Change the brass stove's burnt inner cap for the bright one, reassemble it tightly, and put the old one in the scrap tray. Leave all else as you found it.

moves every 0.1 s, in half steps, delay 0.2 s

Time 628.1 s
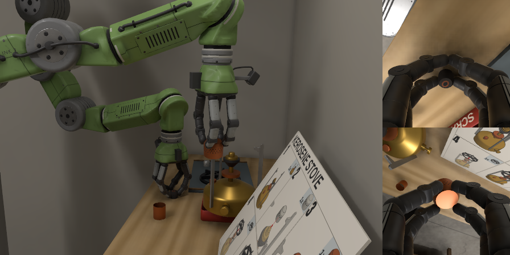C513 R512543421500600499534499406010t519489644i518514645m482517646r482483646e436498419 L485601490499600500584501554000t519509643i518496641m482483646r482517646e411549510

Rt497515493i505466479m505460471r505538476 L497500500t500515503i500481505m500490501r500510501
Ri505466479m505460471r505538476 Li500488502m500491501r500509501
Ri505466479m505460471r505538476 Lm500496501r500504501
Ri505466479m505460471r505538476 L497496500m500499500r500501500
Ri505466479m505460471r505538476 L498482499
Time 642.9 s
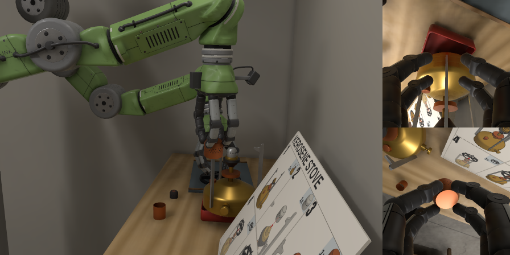C513 R512543421500600499534499406010t519489645i518514646m482517646r482483646e436498419 L518580481510593464595501530036t519526647i518474647m482473647r482527647e435539511

Ri508466479m503461472r508539475
Ri508466479m503461472r508539475
Ri508466479m503461472r508539475
Ri508466479m503461472r508539475 L498498499
Ri508466479m503461472r508539475
Ri508466479m503461472r508539475
Ri508466479m503461472r508539475
Ri508466479m503461472r508539475
R499500510500496500500i508466479m503461472r508539475 Lt500495500i500505500m500505500r500495500
R507502532500490500500i508466479m503461472r508539475
R517502554500482500500i508466479m503461472r508539475 L499498502t500495500i500505500m500505500r500494500
R524502573500474500500i508466479m503461472r508539475 Lt500495500i500505500m500505500r500494500
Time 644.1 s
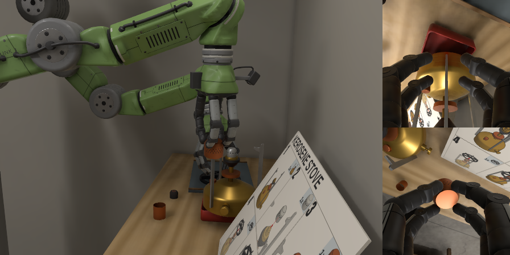C513 R512544422499600499535499406010t519489645i518514646m482517646r482483646e437498419 L518580481510593464595501530034t519525647i518475647m482474647r482526647e435539511

R528502584501470498500i508466479m503461472r508539475 Lt500495500i500505500m500505500r500494500
R526502589501470498500i509466479m503461472r508539475 Lt500495500i500505500m500505500r500494500
R526500586500470497500i509466479m503461472r508539475 Lt500495500i500505500m500505500r500494500
R523500583500470497500i509466479m503461472r508539475 Lt500495500i500505500m500505500r500494500
R521500574501474498500i509466479m503461472r508539475 Lt500495500i500505500m500505500r500494500
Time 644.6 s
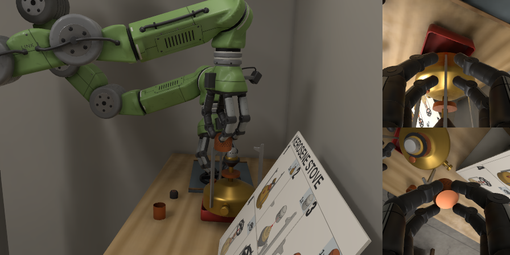C513 R519545441499600499555500417010t519489645i518514646m482517646r482483646e444495428 L519580481510593464595501530018t519516647i518482647m482482647r482517647e435539511

R517500557501480498500t499521488m500464479r500537479 Lt500495500i500505500m500506500r500494500
R511498536503486497500 Lt500495500i500505500m500506500r500494500
R503498515 Lt500495500i500505500m500506500r500494500
R497498503501498498500 L497498497t500495500i500505500m500506500r500498500
Lt500499500i500503500m500502499r500497499
